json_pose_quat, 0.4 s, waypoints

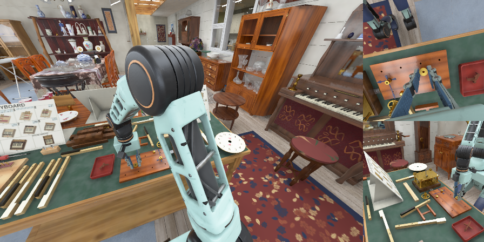R 443 184 63, 0 0 -100, 0 100 0, 25. Base. Camera 2 103 602, 76 -30 -58, -37 -93 0
{"arm": {"position": [0.443, 0.184, 0.063], "rotation": [0.000, 0.000, 1.000, 0.001], "gripper": 0.025}, "base": [0.000, 0.000, 0.000]}

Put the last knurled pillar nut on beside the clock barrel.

{"arm": {"position": [0.440, 0.160, 0.121], "rotation": [0.000, 0.000, 1.000, 0.000], "gripper": 0.014}}
